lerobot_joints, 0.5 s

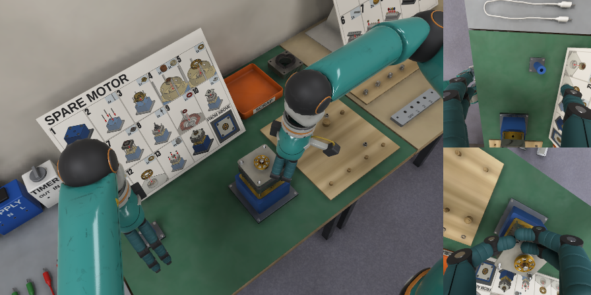R joints 124 58 -69 108 102 -94 -28, 479 -72 127, 9 5 -99, -30 95 2, 2, tips 0 -11 129, 12 5 129, -12 12 132. L joints 132 64 -82 73 -73 101 25, 596 225 172, 0 0 -100, 97 -25 0, 126, tips 0 76 146, 12 -74 147, -12 -74 147. Torso joints 356. Base. Camera 277 262 778, 44 -36 -82, -75 -65 -11
{"right_j1.pos": 124.5, "right_j2.pos": 57.8, "right_j3.pos": -68.5, "right_j4.pos": 107.9, "right_j5.pos": 101.6, "right_j6.pos": -94.0, "right_j7.pos": -28.2, "right_grip.pos": 2, "right_thumb_x.pos": 0.0, "right_thumb_y.pos": -10.5, "right_thumb_z.pos": 129.5, "right_index_x.pos": 11.5, "right_index_y.pos": 4.9, "right_index_z.pos": 128.6, "right_middle_x.pos": -11.5, "right_middle_y.pos": 12.0, "right_middle_z.pos": 132.0, "left_j1.pos": 131.8, "left_j2.pos": 63.9, "left_j3.pos": -81.8, "left_j4.pos": 73.5, "left_j5.pos": -73.3, "left_j6.pos": 101.0, "left_j7.pos": 25.2, "left_grip.pos": 100, "left_thumb_x.pos": 0.0, "left_thumb_y.pos": 75.7, "left_thumb_z.pos": 145.8, "left_index_x.pos": 11.5, "left_index_y.pos": -74.1, "left_index_z.pos": 146.6, "left_middle_x.pos": -11.5, "left_middle_y.pos": -73.9, "left_middle_z.pos": 146.6, "t1.pos": 355.8, "forward.pos": 0.0, "left.pos": 0.0, "turn_left.pos": 0.0}

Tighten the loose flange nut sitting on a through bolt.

{"right_j1.pos": 120.5, "right_j2.pos": 57.1, "right_j3.pos": -64.1, "right_j4.pos": 107.0, "right_j5.pos": 99.5, "right_j6.pos": -96.7, "right_j7.pos": -95.0, "right_grip.pos": 6, "right_thumb_x.pos": 0.0, "right_thumb_y.pos": -12.4, "right_thumb_z.pos": 129.4, "right_index_x.pos": 11.5, "right_index_y.pos": 11.0, "right_index_z.pos": 129.6, "right_middle_x.pos": -11.5, "right_middle_y.pos": 13.1, "right_middle_z.pos": 130.9, "left_j1.pos": 131.5, "left_j2.pos": 63.8, "left_j3.pos": -81.9, "left_j4.pos": 73.5, "left_j5.pos": -73.3, "left_j6.pos": 100.8, "left_j7.pos": 25.2, "left_grip.pos": 100, "left_thumb_x.pos": 0.0, "left_thumb_y.pos": 75.6, "left_thumb_z.pos": 145.9, "left_index_x.pos": 11.5, "left_index_y.pos": -74.0, "left_index_z.pos": 146.7, "left_middle_x.pos": -11.5, "left_middle_y.pos": -73.8, "left_middle_z.pos": 146.7, "t1.pos": 357.5, "forward.pos": 0.0, "left.pos": 0.0, "turn_left.pos": 0.0}
